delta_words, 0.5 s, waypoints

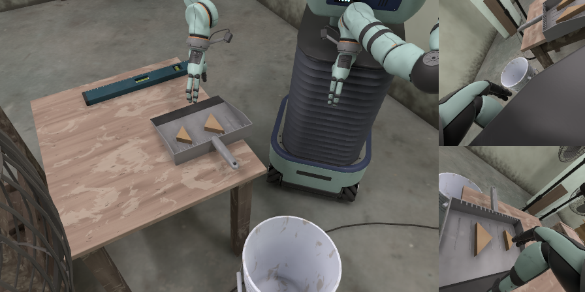R -76 612 790, 0 100 1, -30 1 -95, 81, tips 13 -10 103, 18 89 104, 3 90 105. L 322 629 787, 2 100 6, 30 -6 95, 81, tips 13 10 103, 18 -89 104, 3 -90 105. Camera 1262, -2 74 68, 100 3 0

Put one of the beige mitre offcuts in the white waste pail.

R down 8 tipnear 1 L down 20 away 2 tipaway 1
